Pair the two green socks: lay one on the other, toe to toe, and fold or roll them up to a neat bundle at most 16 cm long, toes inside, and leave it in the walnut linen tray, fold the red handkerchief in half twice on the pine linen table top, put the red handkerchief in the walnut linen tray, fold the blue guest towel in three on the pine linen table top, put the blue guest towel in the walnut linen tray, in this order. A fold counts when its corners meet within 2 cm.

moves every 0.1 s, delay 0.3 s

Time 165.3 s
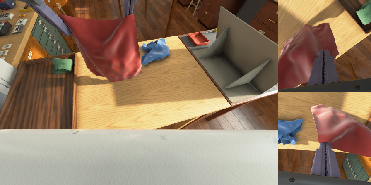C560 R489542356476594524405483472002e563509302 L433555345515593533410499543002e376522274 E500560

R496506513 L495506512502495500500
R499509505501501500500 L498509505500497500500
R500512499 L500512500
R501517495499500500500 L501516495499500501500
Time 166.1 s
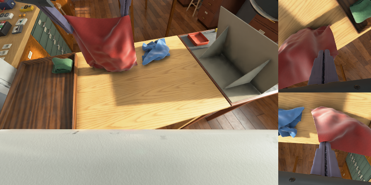C560 R484549368477593529405485474002e555513303 L429562357510593535406498533002e379524278 E500560

R503517485497500499500 L502518485496501501500
R503516481497500498500 L502517481496500501500
R504516478497501498500 L503517477496500501500
R504516475497501498500 L504516475496501501500
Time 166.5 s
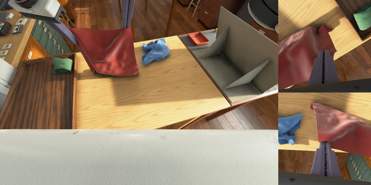C560 R485558364478594526405485475002e559517304 L430571352510594532406498534002e377527276 E500560

R504516474497501499500 L504516474496501501500e494501491
R504515474497501499500 L504516473496501501500
R504514474497501498500 L505514473496501501500
R504515473497500498500 L505514473496501501500
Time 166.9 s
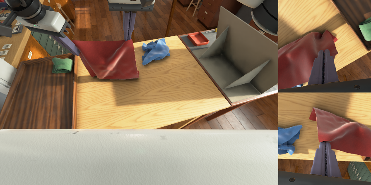C560 R487565355481595523404486476002e564520304 L431578343508596527406498534002e374530273 E500560

R505517473497500498500 L504515475496501501500
R506518474497501499500 L504516475497500501500
R506518476497501499500 L505515475497500502500
R505517476497500498500 L505515476497500503500
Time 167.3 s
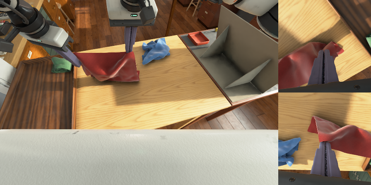C560 R488571343483597520403488477002e569522304 L433584331507597522407499536002e372530270 E500560

R505517476497500498500 L504515476497500503500
R505518477498501498500 L503515477497500503500
R505518479498501498500 L503515477497500503500
R505518479497500498500 L504516477498500502500
